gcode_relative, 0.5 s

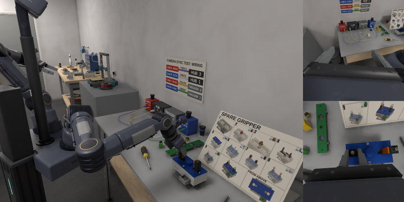R 307 -639 980, 50 -23 -83, -42 -91 -1, 24. L 249 340 1284, 69 -58 -43, -66 -75 -6, 110. Base. Camera -452 -1004 1497, 77 56 -30, 59 -81 0

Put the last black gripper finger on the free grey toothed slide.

T1 G91 G1 X0.1 Y-0.1 Z-0.8 A0.0 B0.0 C0.0 S37.0
